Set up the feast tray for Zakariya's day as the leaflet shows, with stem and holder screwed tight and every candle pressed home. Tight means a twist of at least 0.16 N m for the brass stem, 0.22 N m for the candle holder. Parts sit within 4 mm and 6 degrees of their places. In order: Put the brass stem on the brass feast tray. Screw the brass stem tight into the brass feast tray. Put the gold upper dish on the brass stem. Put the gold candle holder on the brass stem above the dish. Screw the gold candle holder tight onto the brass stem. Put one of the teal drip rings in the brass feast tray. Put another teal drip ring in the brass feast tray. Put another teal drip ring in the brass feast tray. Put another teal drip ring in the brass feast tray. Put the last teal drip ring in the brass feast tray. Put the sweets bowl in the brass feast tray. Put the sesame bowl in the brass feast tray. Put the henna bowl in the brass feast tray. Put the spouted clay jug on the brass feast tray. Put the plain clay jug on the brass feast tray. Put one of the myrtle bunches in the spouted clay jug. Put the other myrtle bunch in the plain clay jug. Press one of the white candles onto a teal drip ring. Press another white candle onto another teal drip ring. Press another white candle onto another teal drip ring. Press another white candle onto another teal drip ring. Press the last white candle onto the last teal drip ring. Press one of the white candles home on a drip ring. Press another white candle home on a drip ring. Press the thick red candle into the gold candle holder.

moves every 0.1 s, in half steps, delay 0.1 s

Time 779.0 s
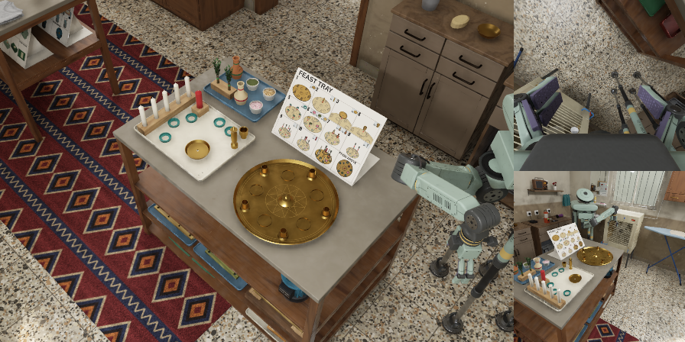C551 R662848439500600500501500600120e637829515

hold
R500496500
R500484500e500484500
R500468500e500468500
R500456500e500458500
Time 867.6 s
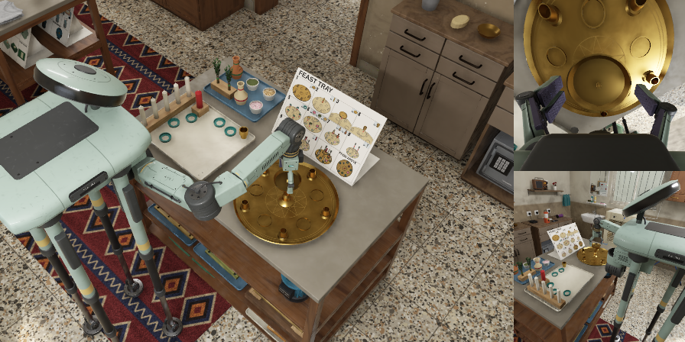C551 R538858530500600500510500400112e470815473

R481462537
R469472566
R457488587500498500500
R454498595
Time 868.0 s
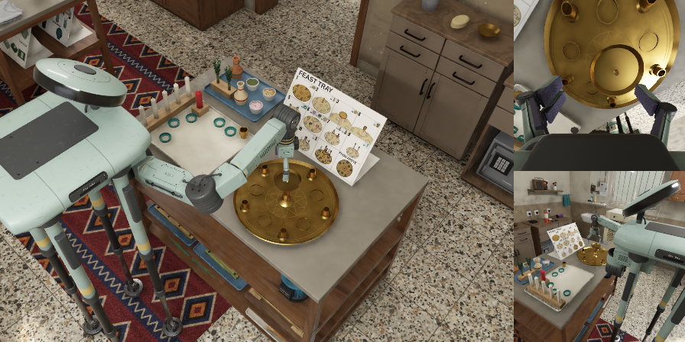C551 R533851540500600500510500401112e471811476

R454504593
R452508594500498500500
R452510594
R454512593
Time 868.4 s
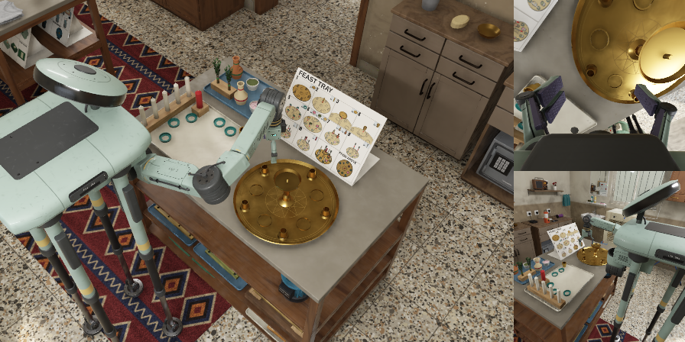C551 R523852560501600500512500401111e476809484

R454514595502498502500
R454514593
R452516594500498500500
R454518593500498500500e523492562
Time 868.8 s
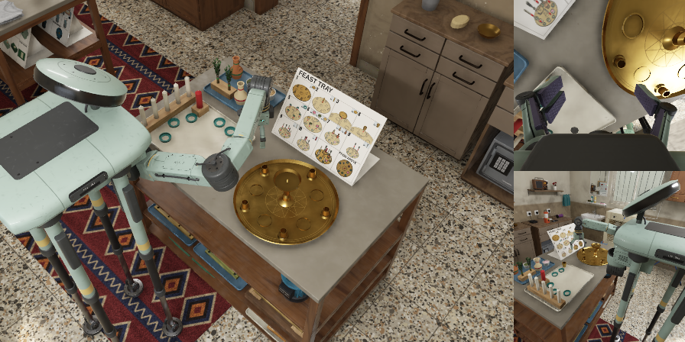C551 R513855581500600500512500401112e482808495

R454522593502498500500
R455528589502498500500
R457536585
R462542577502498500500
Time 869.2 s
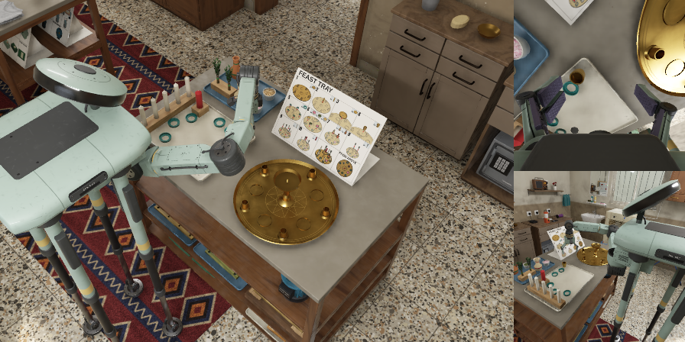C551 R503860601500600500514500401112e487807510

R469548560
R481552535
R493546515
R498532506
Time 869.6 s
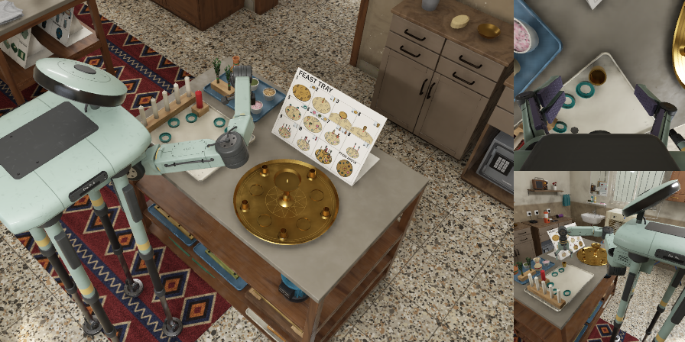C551 R498871612500600500514500401112e491811521

R500520500
hold
R502502500
hold
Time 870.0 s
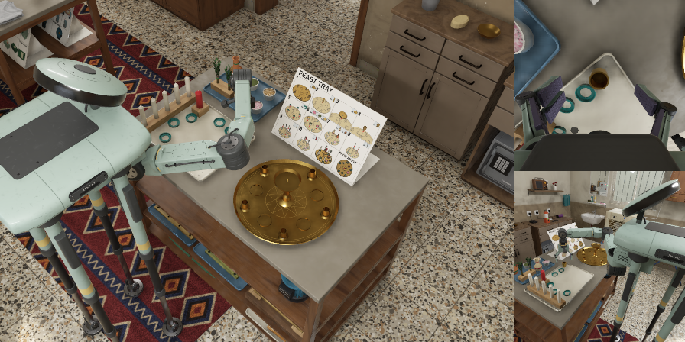C551 R498874612500600501514500401112e491813522

R500500500
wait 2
R500512500500500500460
R500528500498500500460
R500538500498500500460
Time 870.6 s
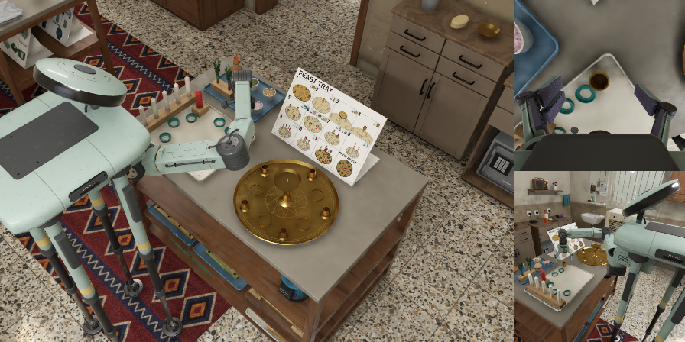C551 R498876612500600500514500401111e492814521

R500538500500500500460
R500528500502500500460
R500520500500500500460
R500510500500500500462
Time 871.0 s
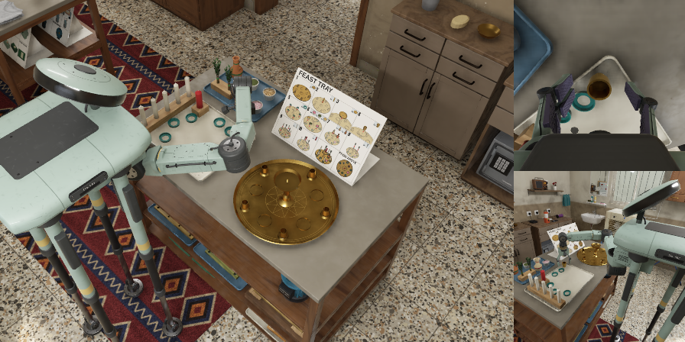C551 R498883612500600500514500401080e492817522

hold
hold
hold
hold
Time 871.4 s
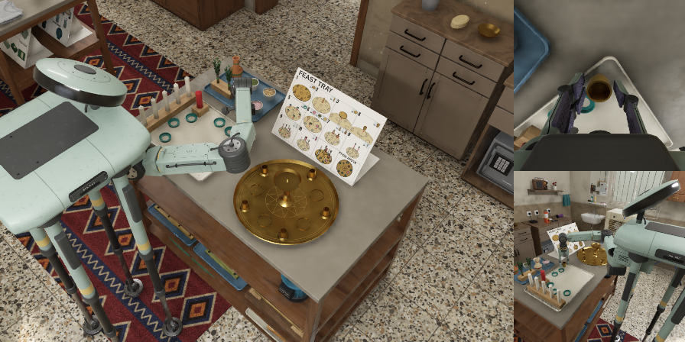C551 R498884612500600500514500401047e493818522

hold
R500500500500500500480
hold
hold
hold
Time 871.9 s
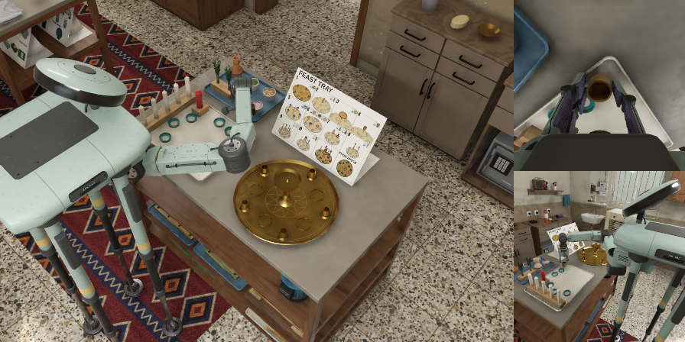C551 R498884612500600500514500401040e493818522

hold
hold
R500490500
R500472500
